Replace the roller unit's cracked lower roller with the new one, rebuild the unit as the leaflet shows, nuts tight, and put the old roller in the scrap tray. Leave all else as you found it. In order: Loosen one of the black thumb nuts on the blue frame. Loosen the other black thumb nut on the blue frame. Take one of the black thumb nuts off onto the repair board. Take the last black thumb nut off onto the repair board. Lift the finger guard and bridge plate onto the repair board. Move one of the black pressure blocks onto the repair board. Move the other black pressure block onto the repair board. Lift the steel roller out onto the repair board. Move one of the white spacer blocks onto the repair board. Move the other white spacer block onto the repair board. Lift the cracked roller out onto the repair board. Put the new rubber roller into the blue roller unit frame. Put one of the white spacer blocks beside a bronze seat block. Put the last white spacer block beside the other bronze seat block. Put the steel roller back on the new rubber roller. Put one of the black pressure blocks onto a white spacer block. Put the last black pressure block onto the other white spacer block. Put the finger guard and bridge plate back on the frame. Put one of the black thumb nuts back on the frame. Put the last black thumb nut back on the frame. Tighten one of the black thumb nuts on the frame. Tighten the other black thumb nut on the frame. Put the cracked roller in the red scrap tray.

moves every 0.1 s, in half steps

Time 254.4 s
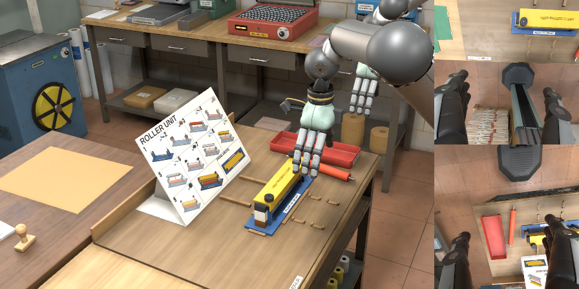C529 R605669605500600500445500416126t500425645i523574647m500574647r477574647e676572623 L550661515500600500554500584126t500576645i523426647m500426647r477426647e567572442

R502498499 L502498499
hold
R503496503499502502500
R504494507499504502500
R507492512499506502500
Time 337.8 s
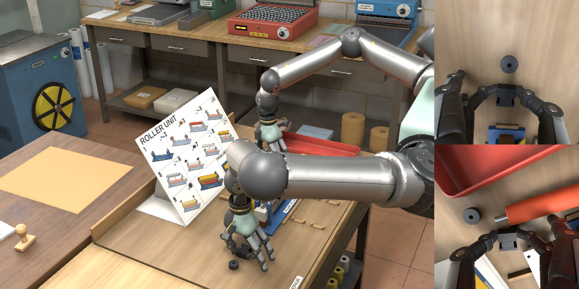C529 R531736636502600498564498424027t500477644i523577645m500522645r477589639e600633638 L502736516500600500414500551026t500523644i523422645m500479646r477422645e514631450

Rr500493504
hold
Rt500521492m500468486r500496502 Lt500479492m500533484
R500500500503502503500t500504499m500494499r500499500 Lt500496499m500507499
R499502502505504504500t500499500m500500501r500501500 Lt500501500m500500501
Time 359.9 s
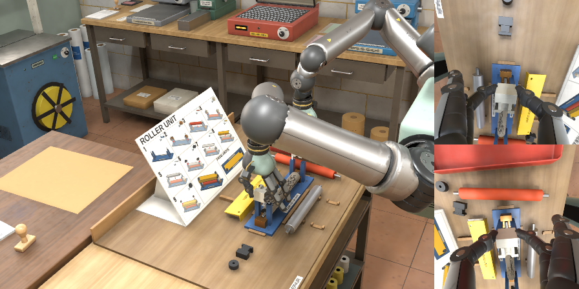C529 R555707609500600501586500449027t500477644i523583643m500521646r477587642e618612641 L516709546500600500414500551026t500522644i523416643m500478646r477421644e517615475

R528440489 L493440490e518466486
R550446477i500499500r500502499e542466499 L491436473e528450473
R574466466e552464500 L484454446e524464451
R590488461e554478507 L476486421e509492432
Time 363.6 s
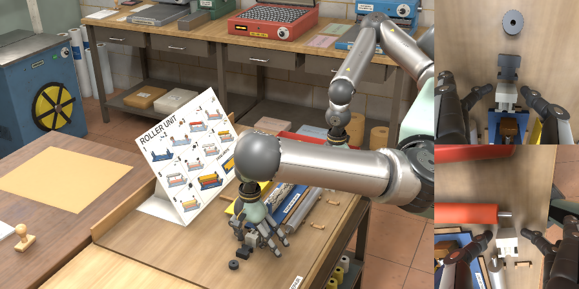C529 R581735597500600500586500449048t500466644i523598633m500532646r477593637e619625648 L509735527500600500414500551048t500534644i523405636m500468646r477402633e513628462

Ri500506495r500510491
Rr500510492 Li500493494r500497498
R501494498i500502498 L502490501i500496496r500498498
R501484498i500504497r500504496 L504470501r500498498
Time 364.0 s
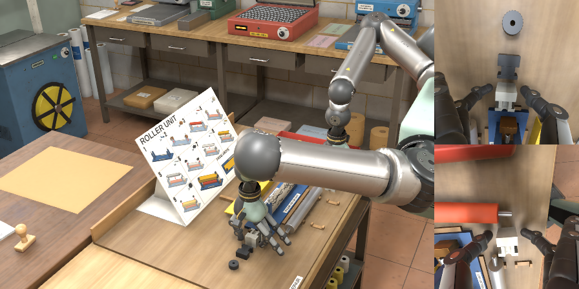C529 R581735597500600500586500449048t500466644i523600632m500532646r477602630e619625648 L509734528500600500414500551048t500533645i523399630m500468646r477398630e513628462

R502472499 L504444499
R504460499i500503497 L501418498
R503452505i500501499r500501499 L503402505
R496446515 L512400518e521448508
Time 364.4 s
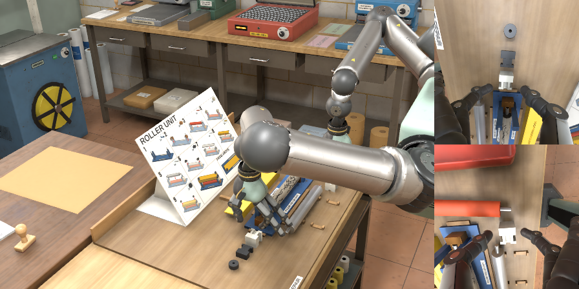C529 R581726598500600500586500449048t500466644i523603629m500532646r477602629e623621648 L510716528500600500414500551047t500533645i523398629m500468646r477397629e516621459

R491450531 L522414539e517450528
R485462546 L536442566e510462561
R483472555 L546470588
R480474559 L550490595
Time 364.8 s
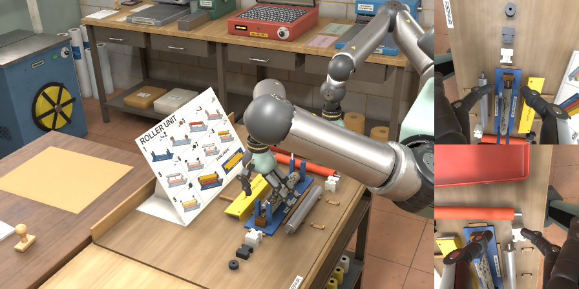C529 R577718608500600500586500449048t500466644i523603629m500532646r477602629e631617649 L518705543500600500414500551047t500533645i523398629m500468646r477397629e519612470

R482474557e522490502 L550498595
R483474555 L551500591
R483474553 L554498590
R485476548 L554498590e522500593
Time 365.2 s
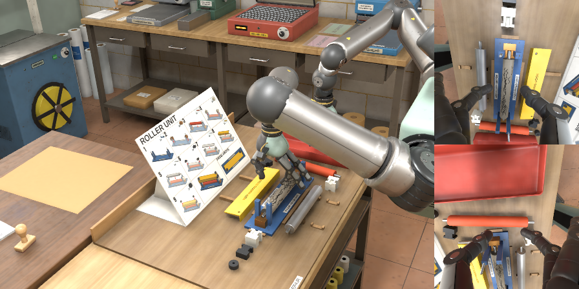C529 R573713620500600500586500449048t500466644i523603629m500532646r477602629e636616650 L529705564500600499414500551047t500533645i523398629m500468646r477397629e521612491

R486478542 L549498584e528500587
R490484530 L538500566e523502567
R493488519 L525500544
L511498520
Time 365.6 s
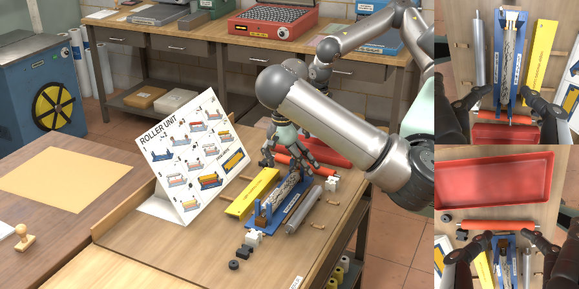C529 R571710627500600500586500449048t500466644i523603629m500532646r477602629e638615650 L536706576500600499414500551047t500533645i523398629m500468646r477397629e526612506

R501498498
hold
hold
hold
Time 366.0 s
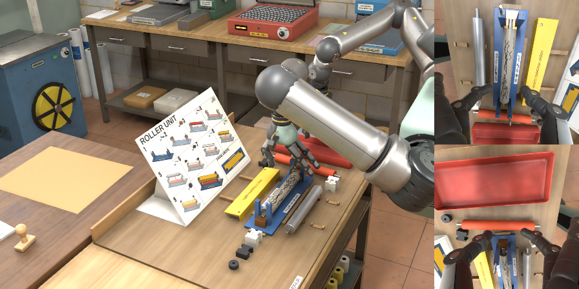C529 R571710627500600500586500449048t500466644i523603629m500532646r477602629e638615650 L536705577500600500414500551047t500533645i523398629m500468646r477397629e526612506

hold
L499498496
hold
hold
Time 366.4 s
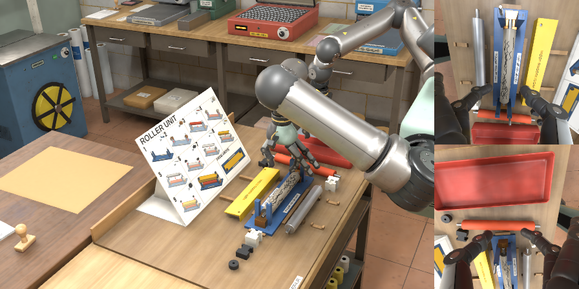C529 R571710627500600500586500449048t500466644i523603629m500532646r477602629e638615650 L536705577500600500414500551047t500533645i523398629m500468646r477397629e526612506

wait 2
Lt500502500i500500501m500499501r500501501
Lt500510503i500506505m500491503r500506505
L501500496t500525504i500516512m500481504r500516512
Lt500535501i500524515m500467501r500524515
Lt500532498i500523513m500467498r500523513
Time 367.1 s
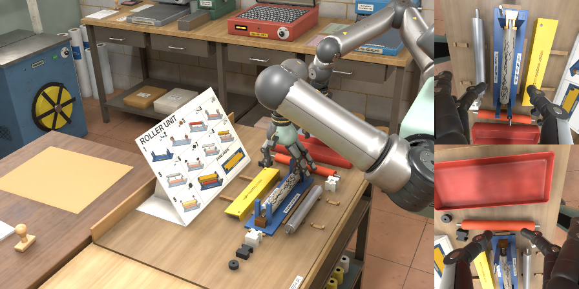C529 R571710627500600500586500449048t500466644i523603629m500532646r477602629e638615650 L536706577500600500414500551084t500552649i523410639m500450650r477410639e526612506

Lm500476497
Lt500513496m500488497
hold
hold
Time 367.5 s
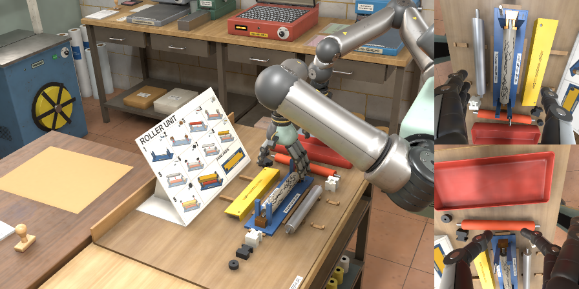C529 R571710627500600500586500449048t500466644i523603629m500532646r477602629e638615650 L536706577500600500414500551126t500572646i523425646m500427647r477425646e526612506

Rt500499501i500499501m500501501r500499501 Lt500503499
Rt500490503i500494505m500509502r500494505
Rt500476504i500484511m500523503r500484511
Rt500466501i500476515m500535500r500476515
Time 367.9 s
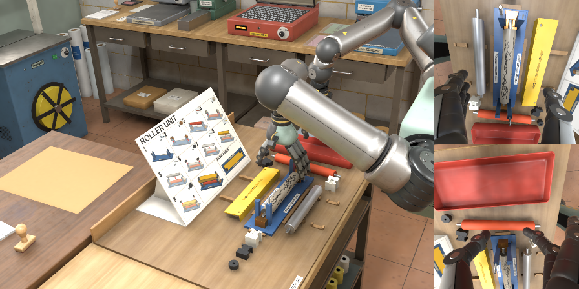C529 R571710627500600500586500449065t500458647i523597634m500541649r477597633e638615650 L536706577500600500414500551126t500576645i523425646m500426647r477425646e526612506

Rt500468499i500477513m500533498r500477513
hold
Rt500487497
hold
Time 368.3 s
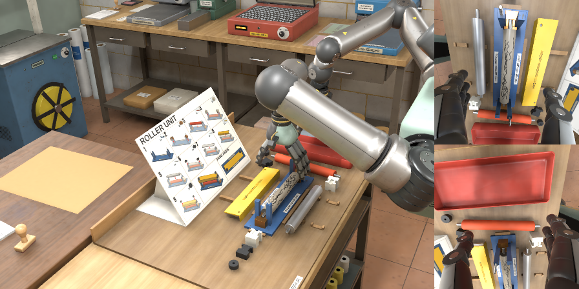C529 R571710627500600500586500449125t500429647i523576646m500572647r477576646e638615650 L536706577500600500414500551126t500576645i523425646m500426647r477425646e526612506

hold
L503512497t500497500i500503500m500503500r500504500
L503526497t500493500i500507500m500506500r500507500
L501534498t500490500i500509500m500509500r500510500
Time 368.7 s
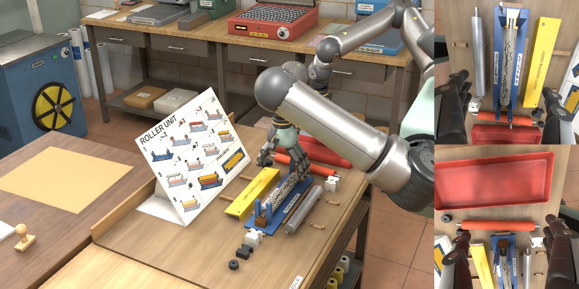C529 R571710627500600500586500449126t500425645i523575646m500573647r477574646e638615650 L536709577500600500414500551126t500573645i523429647m500429647r477429647e525613507

L501534498t500489500i500510500m500510500r500510500
L502534499t500490500i500511500m500511500r500510500
L501532498t500492500i500511500m500511500r500510500
L501536496t500494500i500511500m500511500r500511500
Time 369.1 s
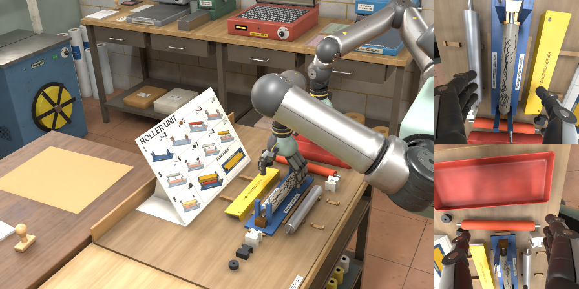C529 R571710627500600500586500449126t500425645i523575646m500573647r477574646e638615650 L536716577500600499414500551101t500561645i523442647m500442647r477442647e524618508

L501536498t500495500i500511500m500511500r500512500
L502534499t500494500i500512500m500511500r500512500
L501532498t500493500i500512500m500511500r500512500
L501532496t500491500i500512500m500511500r500511500
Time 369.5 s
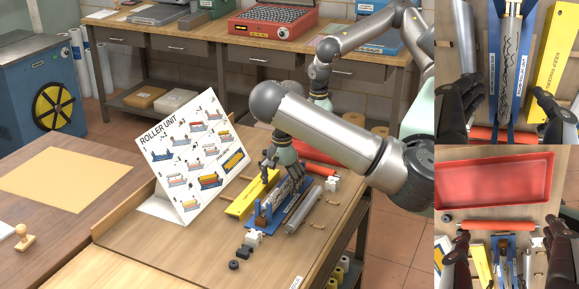C529 R571710627500600500586500449126t500425645i523575646m500573647r477574646e638615650 L536723577500600500414500551085t500556645i523454647m500453647r477454647e523623510

L501530496t500491500i500511500m500512500r500512500
L501522496t500490500i500511500m500512500r500511500
L501516496t500490500i500505500m500505500r500505500
L501510498t500490500i500505500m500505500r500505500
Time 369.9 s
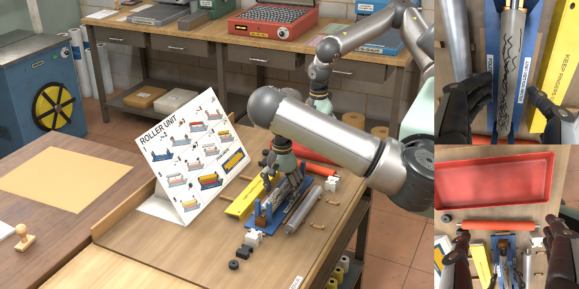C529 R571710627500600500586500449126t500425645i523575646m500573647r477574646e638615650 L536729577500600500414500551060t500546646i523467647m500467647r477467647e522626511

L501510496t500491500
L501506496t500490500
Lt500497499i500503499m500503499r500503499
Lt500485496i500509498m500509498r500509498
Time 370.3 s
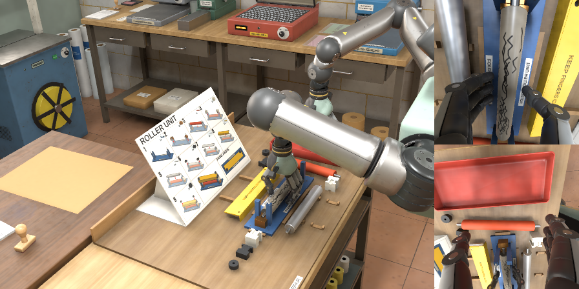C529 R571710627500600500586500449126t500425645i523575646m500573647r477574646e638615650 L536731577500600500414500551049t500537646i523469647m500469647r477470647e521627511

Lt500498500i500501500m500501500r500500499
Lt500496500i500500501m500500501r500500501
Lt500497501i500501501m500501501r500501501
Li500504500m500505500r500503501
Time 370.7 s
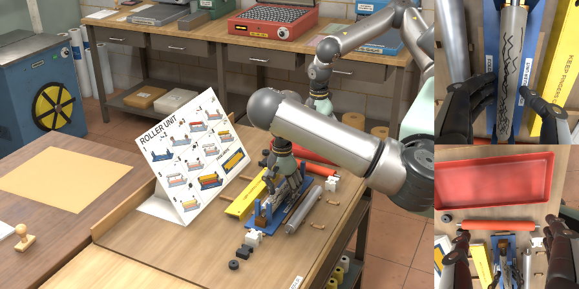C529 R571710627500600500586500449126t500425645i523575646m500573647r477574646e638615650 L536731577500600500414500551040t500531645i523472647m500472647r477472647e521627511

Lt500495500i500505500r500505500
Lt500495500i500505500m500506500r500505500
Lt500495500i500505500m500505500r500505500
Lt500496500i500505500m500505500r500505500
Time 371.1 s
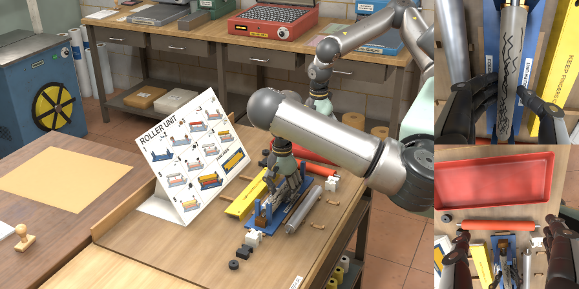C529 R571710627500600500586500449126t500425645i523575646m500573647r477574646e638615650 L536731577500600500414500551029t500526645i523478647m500478647r477478647e521627511

Lt500501500i500502500m500501500r500505500
Lt500492498i500504499m500505499r500504499
Lt500478491i500511496m500512496r500510496
Lt500466483i500518493m500518493r500517493
Lt500465482i500519493m500519492r500518493
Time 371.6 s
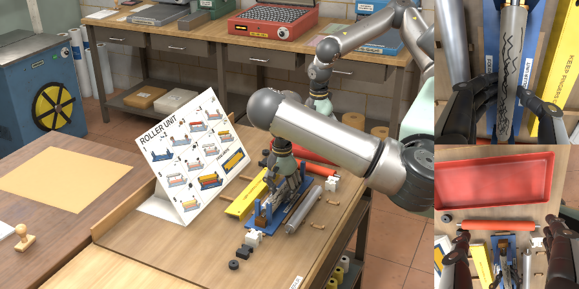C529 R571710627500600500586500449126t500425645i523575646m500573647r477574646e638615650 L536731577500600500414500551025t500523644i523480646m500480647r477480646e521627511

Li500519493m500520492r500519493
Li500520493
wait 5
L501486496
L501474496e505480495
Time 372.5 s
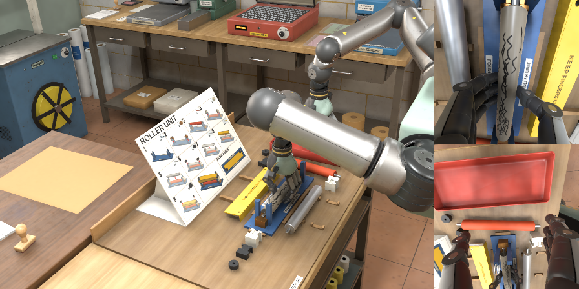C529 R571710627500600500586500449126t500425645i523575646m500573647r477574646e638615650 L536731577500600500414500551024t500522644i523480646m500480647r477480646e521627511

L501460496
L501450496
L501442498
L500440500
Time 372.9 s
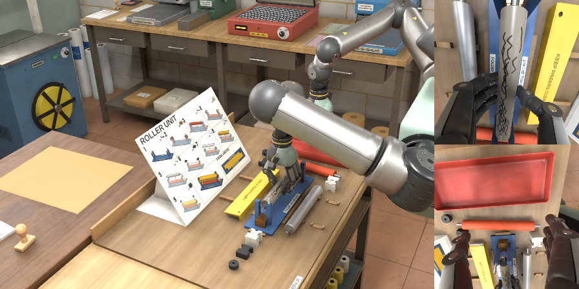C529 R571710627500600500586500449126t500425645i523575646m500573647r477574646e638615650 L536722577500600500414500551024t500522644i523480647m500480647r477480646e523621509

L501440498
L503440497
L513438489
L528446475501500502500
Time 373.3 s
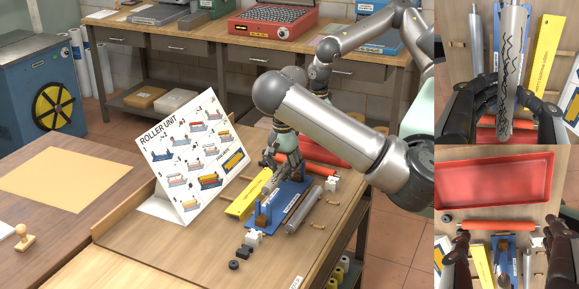C529 R571710627500600500586500449126t500425645i523575646m500573647r477574646e638615650 L537710576500600500414500551024t500522644i523480647m500480647r477480646e525614506

L552466456503500505500
L575486440504500507500e498482470
L583496434504500507500e499484473
L583500434504500507500e501488482
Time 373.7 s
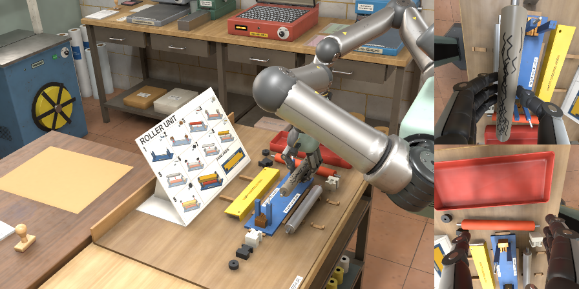C529 R571710627500600500586500449126t500425645i523575646m500573647r477574646e638615650 L551706565495600503414494551024t500522644i523480647m500480647r477480646e525610500

L577512438505500505500e502496494
L569530445503500505500e501504513
L543558464501500502500e497528532
L519576484e488546536
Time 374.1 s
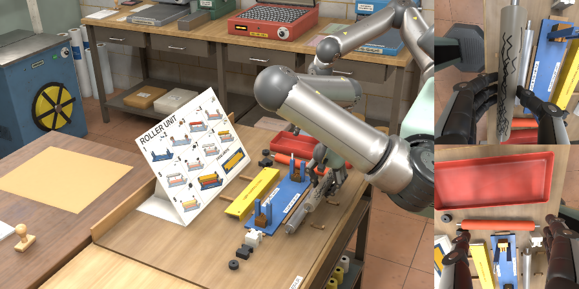C529 R571710627500600500586500449126t500425645i523575646m500573647r477574646e638615650 L564711555491599505415489551024t500522644i523480647m500480647r477480646e525611502

L504572495t500468484i500520492e488546530
L501552498
L503538497
L504532495
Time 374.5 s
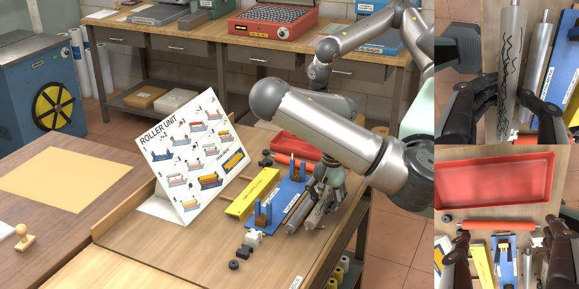C529 R571710627500600500586500449126t500425645i523575646m500573647r477574646e638615650 L565727554491599505415490551024t500522644i523480647m500480647r477480646e523620508

L501524496
L501516498
L501512498
L501512496
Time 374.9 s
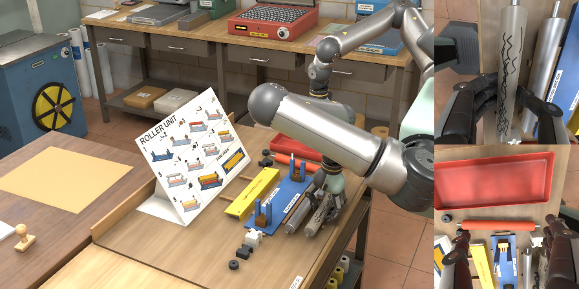C529 R571710627500600500586500449126t500425645i523575646m500573647r477574646e638615650 L565732554491599505415490551024t500522644i523480647m500480647r477480646e522624510

L503512497
L502510499
L501504498
hold
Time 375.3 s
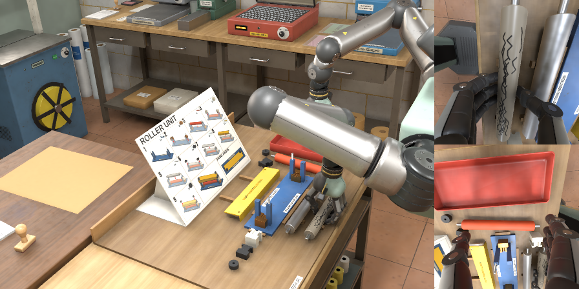C529 R571710627500600500586500449126t500425645i523575646m500573647r477574646e638615650 L565735554491599505415490551024t500522644i523480646m500480647r477480646e522626511

hold
L501496498
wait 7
Rt500502500i500497500m500499500r500497500 L501500496t500477491i500514495m500515495r500514495
Rt500505500i500494500m500495500r500494500 Lt500493498i500504499m500504499r500504499
Rt500508500i500491500m500492500r500491500 L501502496t500501500i500499500m500499500r500499500
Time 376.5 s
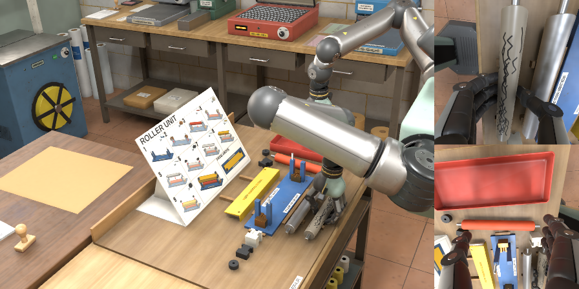C529 R571710627500600500586500449126t500427645i523571647m500572647r477571647e638615650 L565735554491599505415490551025t500523644i523480646m500480647r477480646e522626511

Rt500510500i500490500m500490500r500490500
Rt500510500i500490500m500490500r500489500 Li500499500m500499500r500499500
Rt500508500i500489500m500490500r500489500 Lt500501500i500499500m500499500r500499500
Rt500507499i500489500m500490499r500489500 Lt500503500i500497500m500497500r500497500
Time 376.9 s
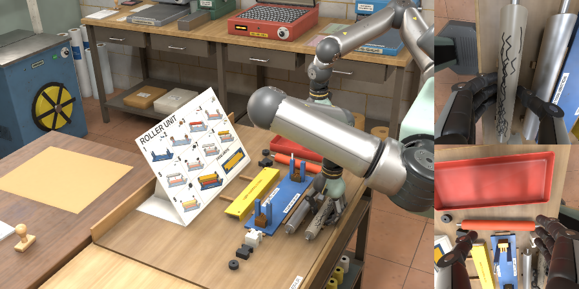C529 R571710627500600500586500449101t500439646i523557647m500558647r477557647e638615650 L565735554491599505415490551029t500525644i523478647m500478647r477478647e522626511

Rt500506499i500489500m500490499r500489500 Lt500505500i500496500m500495500r500496500
Rt500506499i500489500m500489500r500489500 Lt500503500m500497500
Rt500507500i500489500m500489500r500488500 Lt500501500
Rt500508500i500488500m500489500r500488500 Lt500499500
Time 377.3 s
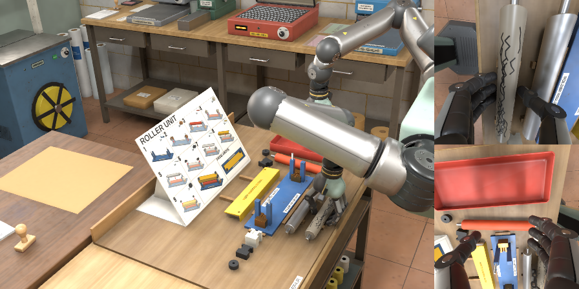C529 R571710627500600500586500449085t500444645i523546647m500547647r477545647e638615650 L565735554491599505415490551035t500528644i523475647m500475647r477475647e522626511

Rt500509500i500488500m500488500r500488500
Rt500510500i500488500m500488500r500488500
Rt500510500i500494500m500489500r500495500
Rt500510500i500495500m500495500r500495500
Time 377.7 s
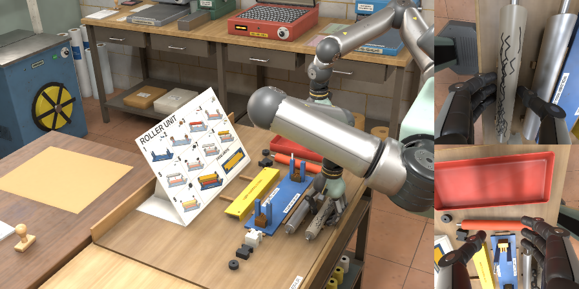C529 R571710627500600500586500449059t500455645i523533647m500532647r477532647e638615650 L565735554491599505415490551034t500527644i523474647m500475647r477474647e522626511

Rt500510500i500496500m500496500r500497500
Rt500511500
Rt500501500i500499500m500499500r500499500
Rt500510498i500493499m500493499r500493499 Lm500499500
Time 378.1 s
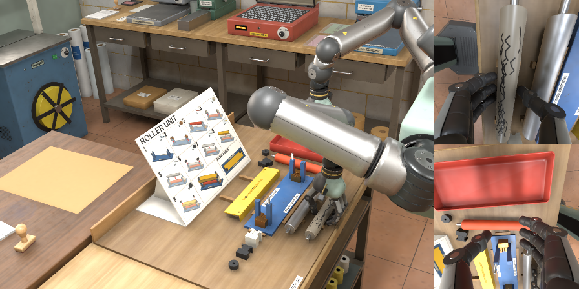C529 R571710627500600500586500449049t500464645i523530647m500530647r477530647e638615650 L565735554491599505415490551034t500527644i523474647m500475647r477474647e522626511

Rt500502500i500499500m500499500r500499500
Rt500505500
Rt500510498i500497499m500497499r500497499
Rt500502500i500502500m500501500r500501500
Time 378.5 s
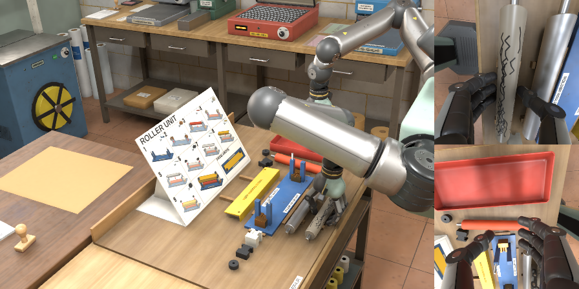C529 R571710627500600500586500449041t500469645i523528647m500528646r477528646e638615650 L565735554491599505415490551035t500527644i523474647m500474647r477474647e522626511

hold
L501496498
Ri500501500 L501488498
R501498496500502500500r500501500 L501480498i500498500m500498500r500499500
